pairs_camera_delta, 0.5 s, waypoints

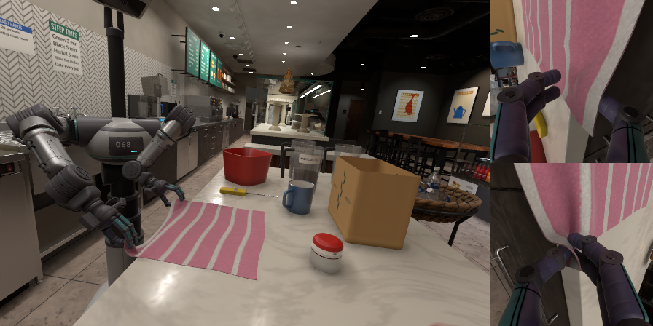R -244 169 477, 68 73 7, 73 -65 -23, 0, tips 0 -4 97, 8 3 98, -8 1 98. L -207 122 710, 83 56 -5, -53 81 25, 14, tips 0 12 96, 8 -13 96, -8 -13 96. Camera 1176, 8 -97 -22

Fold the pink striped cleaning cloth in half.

R: position x=+0 y=+0 z=+0 thumb thumb_x=+0 thumb_y=+20 thumb_z=-12 index index_x=+0 index_y=-17 index_z=-10 middle middle_x=+0 middle_y=-17 middle_z=-10 | L: position x=-3 y=+3 z=+1 grip=-14 thumb thumb_x=+0 thumb_y=-7 thumb_z=+0 index index_x=+0 index_y=+7 index_z=+0 middle middle_x=+0 middle_y=+7 middle_z=+0
